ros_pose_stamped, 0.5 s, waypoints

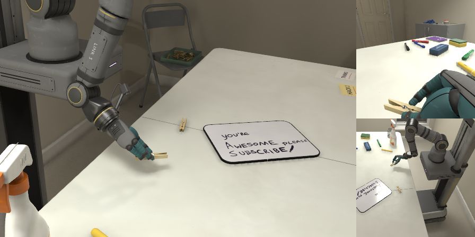R 405 -123 56, 59 41 -70, 58 -82 0, 4, tips 13 28 104, 13 52 105, 5 37 56. Camera 714 -843 551, -28 85 -45, 94 35 6
pose: {position: {x: 0.4048, y: -0.1231, z: 0.0562}, orientation: {x: -0.877, y: -0.279, z: -0.372, w: 0.118}}
gripper: {position: 0.0040}
thumb: {thumb_x: 0.0131, thumb_y: 0.0279, thumb_z: 0.1042}
index: {index_x: 0.0131, index_y: 0.0520, index_z: 0.1051}
middle: {middle_x: 0.0051, middle_y: 0.0371, middle_z: 0.0560}

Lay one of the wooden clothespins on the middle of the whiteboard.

pose: {position: {x: 0.4079, y: -0.1198, z: 0.0602}, orientation: {x: -0.877, y: -0.280, z: -0.372, w: 0.119}}
gripper: {position: 0.0000}
thumb: {thumb_x: 0.0131, thumb_y: 0.0300, thumb_z: 0.1038}
index: {index_x: 0.0141, index_y: 0.0480, index_z: 0.1041}
middle: {middle_x: 0.0050, middle_y: 0.0371, middle_z: 0.0570}
